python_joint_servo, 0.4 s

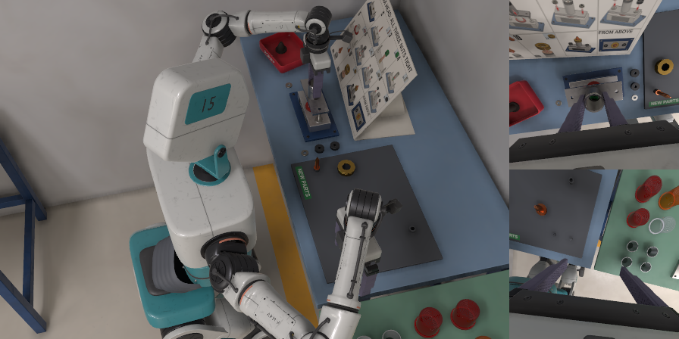R joints 137 66 -98 116 124 -112 56, 320 -300 173, 0 0 -100, 0 -100 0, 128. L joints 116 52 -96 89 -74 105 31, 474 313 116, 0 0 -100, -12 -99 0, 41. Torso joints 206. Base. Camera -43 -844 1425, 15 57 -81, 95 -32 -4
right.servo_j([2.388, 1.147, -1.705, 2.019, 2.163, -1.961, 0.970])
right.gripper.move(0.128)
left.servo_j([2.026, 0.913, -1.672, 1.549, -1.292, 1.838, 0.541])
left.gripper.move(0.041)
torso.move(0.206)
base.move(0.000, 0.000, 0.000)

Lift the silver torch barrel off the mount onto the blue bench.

right.servo_j([2.386, 1.146, -1.706, 2.018, 2.161, -1.960, 0.969])
left.servo_j([2.167, 0.988, -1.726, 1.715, -1.190, 1.866, 0.639])
left.gripper.move(0.001)
